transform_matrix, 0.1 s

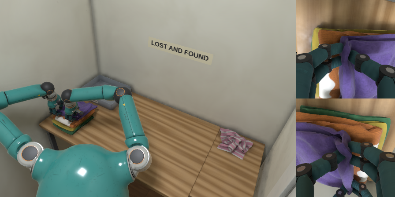R 498 180 898, 32 12 -94, -87 42 -25, 1, tips 0 -8 142, 12 10 145, -12 10 145. L 542 280 898, 28 0 -96, 87 -43 25, 3, tips 0 10 144, 12 -10 145, -12 -10 145. Base. Camera -528 -243 1885, 78 -2 -63, 0 -100 4
right matrix: -0.370 -0.871 0.322 0.498 -0.898 0.424 0.115 0.180 -0.237 -0.247 -0.940 0.898; gripper: 0.001; thumb: 0.000 -0.008 0.142; index: 0.012 0.010 0.145; middle: -0.012 0.010 0.145
left matrix: 0.412 0.869 0.275 0.542 0.903 -0.429 0.002 0.280 0.119 0.248 -0.961 0.898; gripper: 0.003; thumb: 0.000 0.010 0.144; index: 0.012 -0.010 0.145; middle: -0.012 -0.010 0.145
base: 0.000 0.000 0.000

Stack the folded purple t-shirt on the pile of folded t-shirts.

right matrix: -0.370 -0.871 0.324 0.500 -0.898 0.424 0.116 0.179 -0.238 -0.248 -0.939 0.904; gripper: 0.000; thumb: 0.000 0.014 0.129; index: 0.012 -0.009 0.136; middle: -0.012 -0.007 0.136
left matrix: 0.411 0.869 0.276 0.545 0.904 -0.428 0.002 0.279 0.120 0.248 -0.961 0.905; gripper: 0.000; thumb: 0.000 -0.015 0.128; index: 0.012 0.011 0.135; middle: -0.012 0.011 0.135
